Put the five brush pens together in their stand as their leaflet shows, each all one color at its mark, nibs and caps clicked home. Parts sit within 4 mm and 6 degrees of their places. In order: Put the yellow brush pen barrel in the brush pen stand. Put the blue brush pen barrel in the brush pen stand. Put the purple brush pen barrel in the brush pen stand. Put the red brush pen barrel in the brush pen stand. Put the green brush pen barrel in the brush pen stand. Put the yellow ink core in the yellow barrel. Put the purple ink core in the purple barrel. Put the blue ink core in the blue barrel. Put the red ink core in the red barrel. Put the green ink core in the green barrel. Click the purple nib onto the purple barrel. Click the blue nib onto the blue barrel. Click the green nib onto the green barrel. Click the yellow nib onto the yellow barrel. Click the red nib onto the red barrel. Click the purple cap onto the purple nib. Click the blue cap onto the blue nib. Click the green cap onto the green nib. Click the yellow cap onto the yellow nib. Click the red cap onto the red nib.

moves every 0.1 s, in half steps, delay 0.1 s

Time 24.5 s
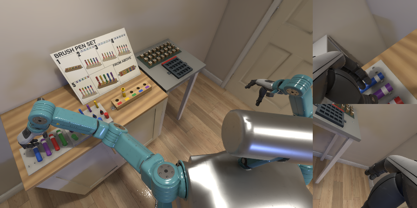C555 R638646377500600501488499599096t515488623i521606624m504606625e689649332 L380660312490598517576497564022t515472625i521435626m504434625e462655317

L440552471479498488500
L463540484487498495500
hold
hold
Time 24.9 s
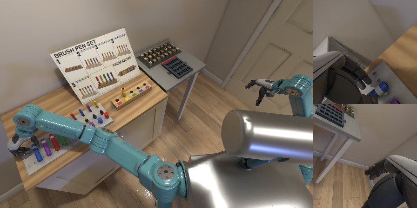C555 R638646377500600500488499599096t515488623i521606624m504606625e689649332 L368670305501600501575498566022t515472625i521435626m504434625e453648308

L498498499
L498500499
L498508499497500501500
L498518499
